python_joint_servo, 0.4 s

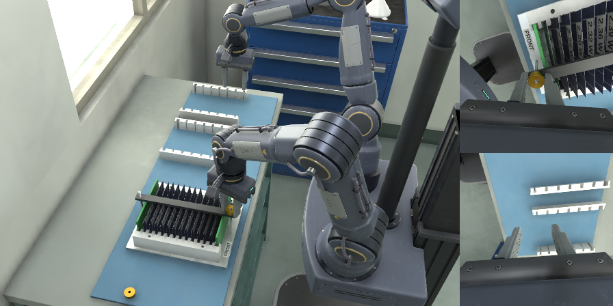R joints 9 17 2 92 -22 70 -90, 452 -328 180, 0 0 -100, 100 -1 0, 50. L joints -11 18 11 118 -27 56 109, 363 128 123, 0 0 -100, 93 -36 0, 25. Torso joints 531. Base. Camera 197 908 1058, 16 -72 -68, -98 -22 0
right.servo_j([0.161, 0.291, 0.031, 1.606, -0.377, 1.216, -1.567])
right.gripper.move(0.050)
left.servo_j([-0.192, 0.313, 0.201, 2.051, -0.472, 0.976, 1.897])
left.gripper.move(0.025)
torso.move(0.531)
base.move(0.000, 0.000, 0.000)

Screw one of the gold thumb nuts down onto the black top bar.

left.servo_j([-0.080, 0.321, 0.331, 2.052, -0.515, 0.995, 1.047])
left.gripper.move(0.000)
